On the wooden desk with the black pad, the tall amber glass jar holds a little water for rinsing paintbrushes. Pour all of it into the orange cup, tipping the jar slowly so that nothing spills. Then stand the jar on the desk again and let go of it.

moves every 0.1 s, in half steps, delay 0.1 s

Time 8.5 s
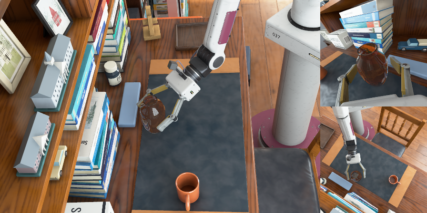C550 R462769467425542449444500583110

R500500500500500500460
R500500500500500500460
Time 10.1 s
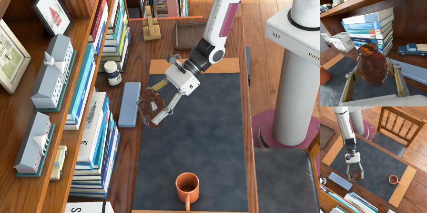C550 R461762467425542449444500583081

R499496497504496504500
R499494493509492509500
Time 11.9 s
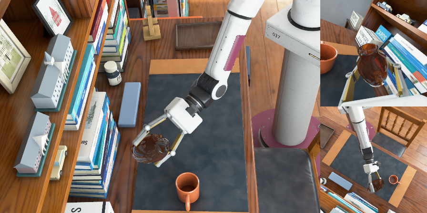C550 R462759425428529437439429536081

R504500439519486525500
R501500458514490521500
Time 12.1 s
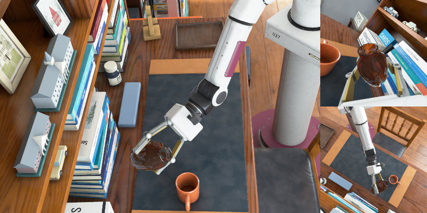C550 R463760417429527435445421526081

R500498473509494513500
R500500487
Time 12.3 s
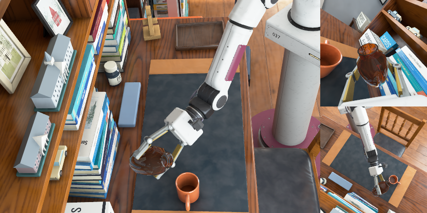C550 R463760414429526434449417522081

R501498494503498504500
hold
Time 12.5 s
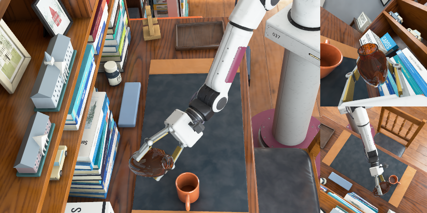C550 R463760413429526434450416521081

hold
hold
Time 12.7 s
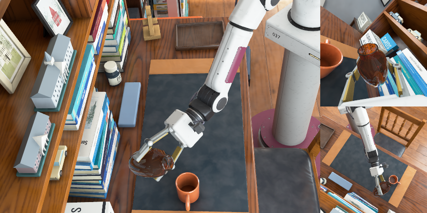C550 R463760413429526434450416520081

R503498499503498504500
R506498496505498507500
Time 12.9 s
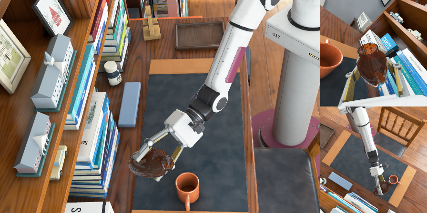C550 R463760413430526434450415520081

R513498493511496514500
R520498488514494521500
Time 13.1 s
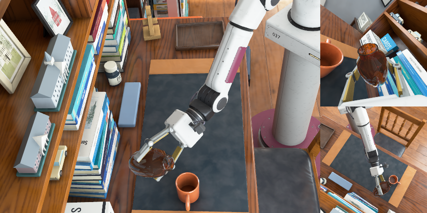C550 R463760413430525434452414518081

R523498485519492525500
R524498483521492529500
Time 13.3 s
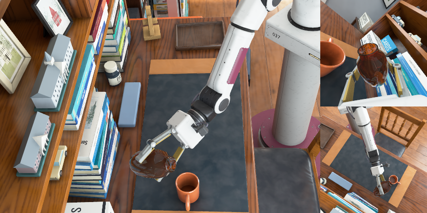C550 R464760412429525434455412516081

R520496488521492529500
R514496489520492528500
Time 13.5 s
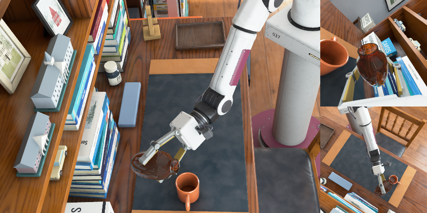C550 R466760410429523433463408508081

R511494492519494525500
R505494494516494522500
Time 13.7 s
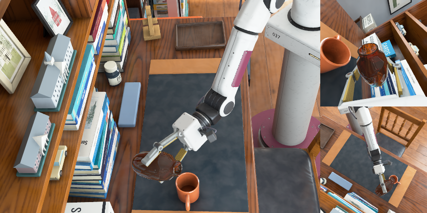C550 R467759410429521433469405503081

R504492497513496518500
R501494498511496514500
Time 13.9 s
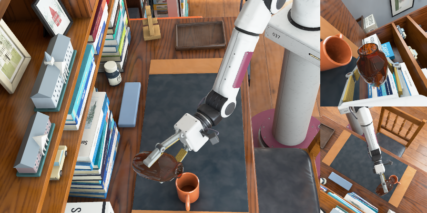C550 R468759409428520433475403498081

R501494498509496513500
R501494498510498512500
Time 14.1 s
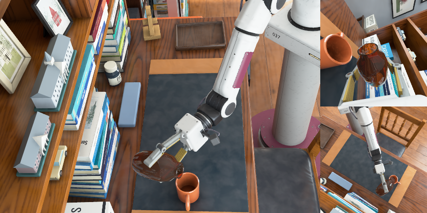C550 R468759409428519433479402495081

R501494498510498512500
R502494496510498512500
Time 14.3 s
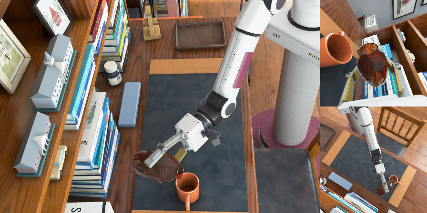C550 R468758409428518433482402493081

R502494496508498511500
R502494496508498511500
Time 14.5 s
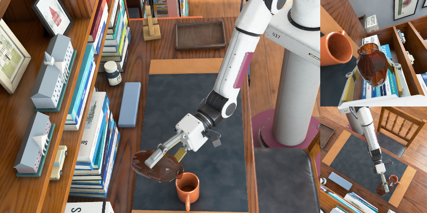C550 R468758409428518433485402490081

R501494498508498511500
R501494498509498513500
